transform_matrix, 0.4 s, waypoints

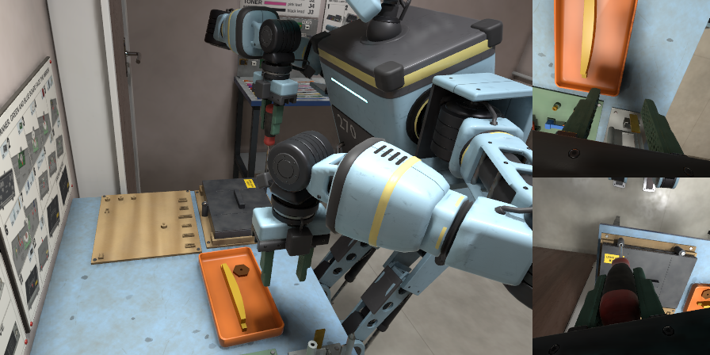R 302 -79 1051, 1 1 -100, -34 94 0, 29. L 394 318 958, 0 -1 -100, -100 2 0, 50. Base. Camera 599 758 1399, -30 -82 -48, -95 29 9
right matrix: -0.940 -0.342 0.010 0.302 -0.342 0.940 0.009 -0.079 -0.012 0.005 -1.000 1.051; gripper: 0.029
left matrix: -0.019 -1.000 0.000 0.394 -1.000 0.019 -0.007 0.318 0.007 0.000 -1.000 0.958; gripper: 0.050
base: 0.000 0.000 0.000

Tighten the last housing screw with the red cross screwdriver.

right matrix: -0.455 -0.891 0.010 0.302 -0.891 0.455 0.013 -0.079 -0.016 -0.003 -1.000 1.041; gripper: 0.000
left matrix: -0.019 -1.000 0.000 0.394 -1.000 0.019 -0.007 0.317 0.007 0.000 -1.000 0.958
